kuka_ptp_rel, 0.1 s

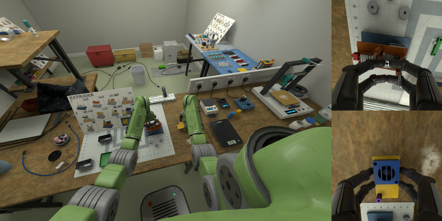R joints 14 -2 46 58 135 127 -55, 514 -301 43, 0 0 -100, -100 7 0, 54, tips 18 -35 146, 18 35 146, -18 35 146, -18 -35 146. L joints -25 26 21 55 144 117 78, 581 -48 67, 7 -10 -99, -3 99 -10, 5, tips 18 11 131, 18 -10 131, -18 -6 130, -18 6 129. Torso joints 846. Base. Camera 108 -24 787, 60 -18 -78, -29 -96 0

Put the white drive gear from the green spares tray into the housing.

R: GRIP(38.5)
L: PTP_REL {A1 0.02, A2 0.01, A3 0.01, A4 -0.02, A5 0.02, A6 0.02, A7 -0.13}
L: GRIP(7.2)
L: SET_thumb({thumb_x 0.0, thumb_y 1.5, thumb_z 0.5})
L: SET_index({index_x 0.0, index_y -2.0, index_z 1.0})
L: SET_middle({middle_x 0.0, middle_y -1.5, middle_z 0.6})
L: SET_ring({ring_x 0.0, ring_y 1.6, ring_z 0.5})
